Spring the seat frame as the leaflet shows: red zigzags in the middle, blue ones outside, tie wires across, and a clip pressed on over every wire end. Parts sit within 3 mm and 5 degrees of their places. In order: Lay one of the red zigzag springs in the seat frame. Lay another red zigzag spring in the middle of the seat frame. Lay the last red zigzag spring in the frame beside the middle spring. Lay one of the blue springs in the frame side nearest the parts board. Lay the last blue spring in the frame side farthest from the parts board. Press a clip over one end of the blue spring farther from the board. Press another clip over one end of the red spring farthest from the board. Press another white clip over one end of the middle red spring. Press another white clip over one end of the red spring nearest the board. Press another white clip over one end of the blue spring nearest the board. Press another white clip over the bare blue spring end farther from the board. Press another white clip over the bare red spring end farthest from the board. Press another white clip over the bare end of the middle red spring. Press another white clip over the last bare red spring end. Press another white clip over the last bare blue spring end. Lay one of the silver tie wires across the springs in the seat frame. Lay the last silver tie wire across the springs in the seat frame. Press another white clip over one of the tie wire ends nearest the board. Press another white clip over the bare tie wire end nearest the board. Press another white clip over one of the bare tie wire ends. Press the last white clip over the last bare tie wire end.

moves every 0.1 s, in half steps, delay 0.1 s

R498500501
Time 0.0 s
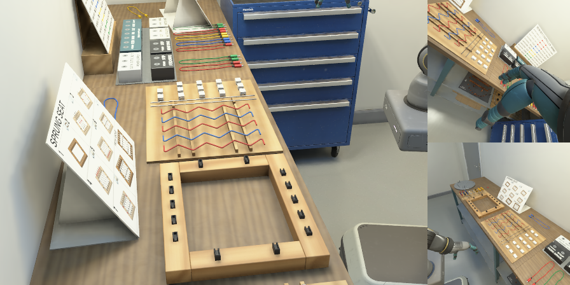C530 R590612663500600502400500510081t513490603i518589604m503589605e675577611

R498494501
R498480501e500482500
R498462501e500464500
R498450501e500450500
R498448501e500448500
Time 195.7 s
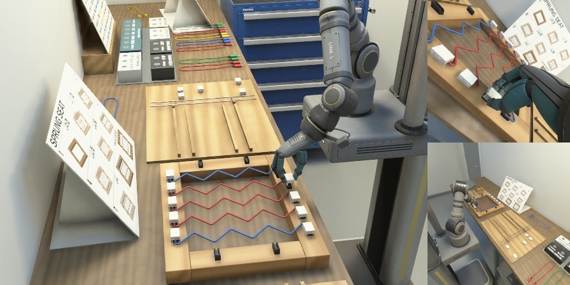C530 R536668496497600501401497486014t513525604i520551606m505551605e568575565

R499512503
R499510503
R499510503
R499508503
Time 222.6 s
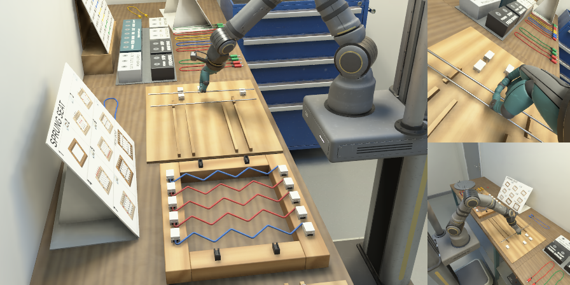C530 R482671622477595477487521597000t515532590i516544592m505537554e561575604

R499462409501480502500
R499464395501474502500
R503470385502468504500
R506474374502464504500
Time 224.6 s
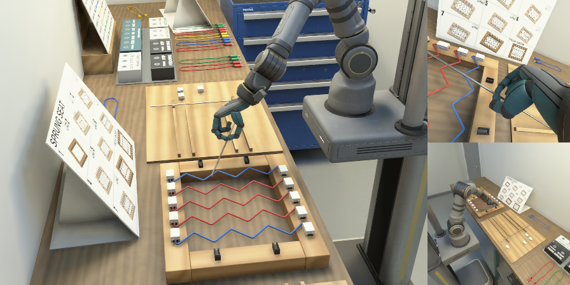C530 R501658520500595470403508522000t515532590i516544592m505537556e567571583

R560510383500464504500t500503499i500496498
R561510389502468504500i501496497m500500499
R556512402501474502500t500504498i501495497e470526459
R552514416501480502500m500501498e473526460
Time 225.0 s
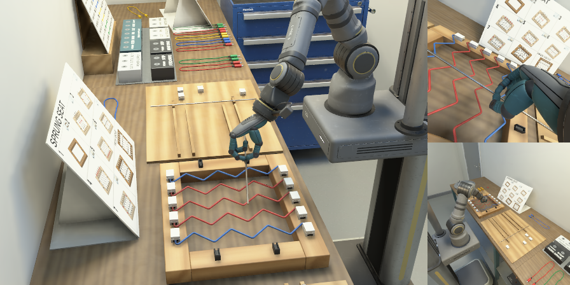C530 R511660499505596471400505500000t515532590i516544592m505537556e562574576

R545518433498488501500e479524463
R537520448498494501500t501503499
R525520465i501496498
R515518481i501497498
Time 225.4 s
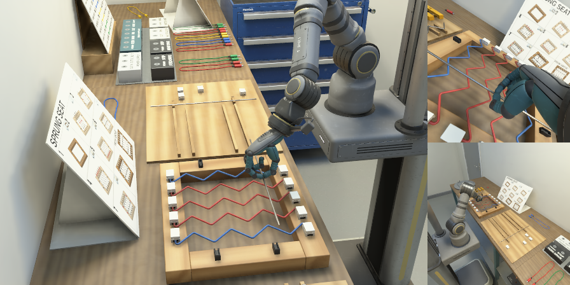C530 R520663485507596472401504491000t514532590i516544592m505538554e558579569

R507512492t500502499m500499501
Rm500499502
hold
Rm500500502
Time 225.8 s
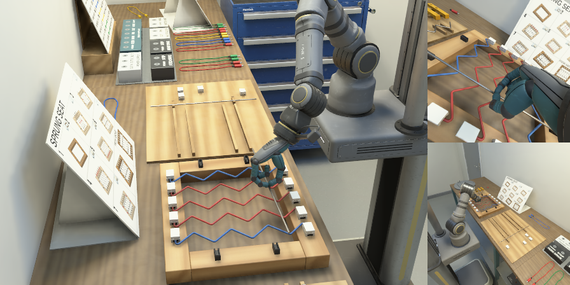C530 R522666483507596472401504491000t515532590i516544592m506537555e557580567

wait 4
R497498504
hold
hold
hold
R499502503
R496504502
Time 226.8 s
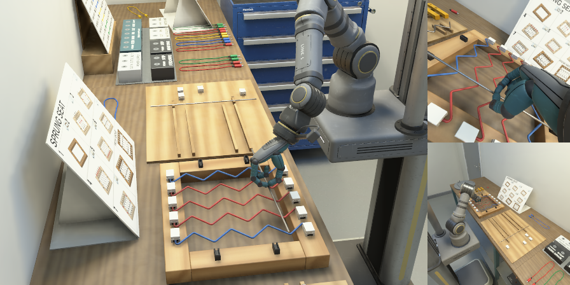C530 R522666483507596472401504491000t515532590i516543592m505537557e557580567

R491512500
R487516500503498501500
R485520501
R485520501
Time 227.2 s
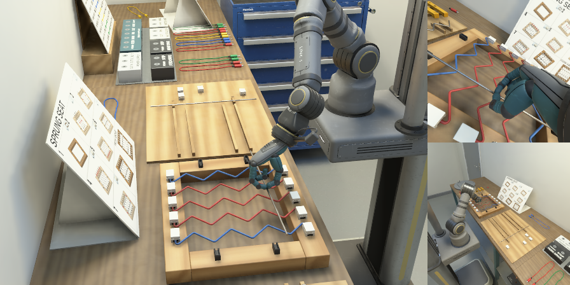C530 R521668483507596472401504491000t515532590i516543592m505537557e556581566

R487518500
R487516500
R489514501
R492510502
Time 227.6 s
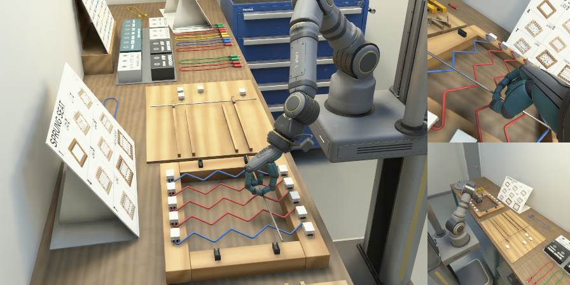C530 R518671482507596473401504490000t515532590i516543592m505537557e555584565

R495506503
R496504502
hold
hold
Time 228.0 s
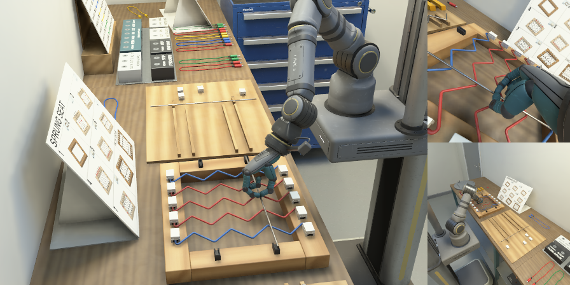C530 R517673482506596473401504490000t515532590i516543592m505537557e554585564

R499502503
R499506503
hold
hold
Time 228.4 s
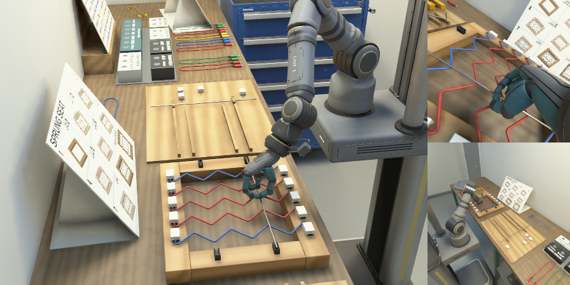C530 R517674482506596473401504490000t515532590i516543592m505537557e554585564

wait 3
Rt500501500i500499499
Rt500500501i500499500
Rt500499500i500501500
Rt500498500i500502500
